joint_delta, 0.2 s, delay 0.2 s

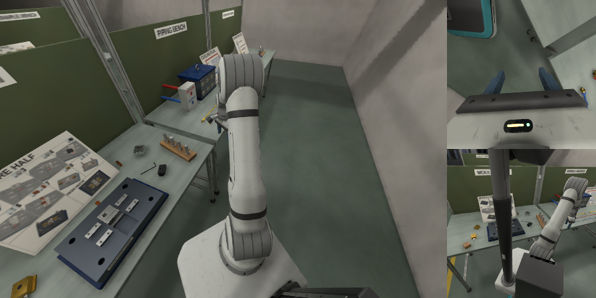R joints 22 32 100 0 48 -122, 566 -205 133, 0 0 -100, 98 18 0, 74. Torso joints 533. Base. Head -29 47. Camera -7 112 714, 60 -33 -73, -48 -88 0

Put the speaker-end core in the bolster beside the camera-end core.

R502499502501499497500 B551495629 E500500
